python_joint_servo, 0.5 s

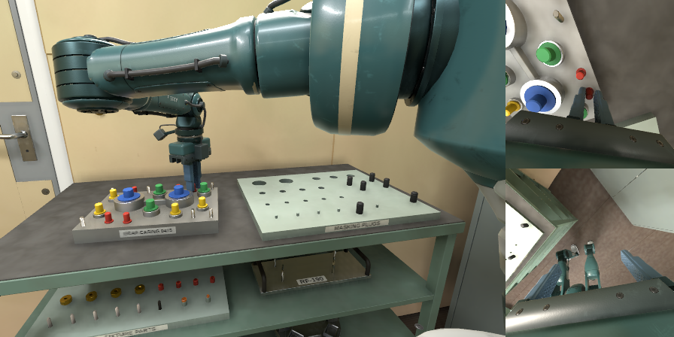R joints 107 53 -83 125 -70 101 -106, 341 -187 249, 0 0 -100, 0 -100 0, 110. L joints 108 102 -118 94 -95 80 -103, 301 590 48, 0 0 -100, 99 -11 0, 17. Torso joints 417. Base. Camera -270 210 292, 90 33 -29, 34 -94 -1
right.servo_j([1.862, 0.923, -1.440, 2.174, -1.214, 1.763, -1.843])
right.gripper.move(0.110)
left.servo_j([1.891, 1.778, -2.060, 1.644, -1.654, 1.398, -1.795])
left.gripper.move(0.017)
torso.move(0.417)
base.move(0.000, 0.000, 0.000)

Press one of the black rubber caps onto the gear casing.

right.servo_j([1.862, 0.924, -1.440, 2.175, -1.215, 1.762, -1.843])
left.servo_j([1.897, 1.789, -2.014, 1.662, -1.655, 1.453, -1.791])
left.gripper.move(0.025)
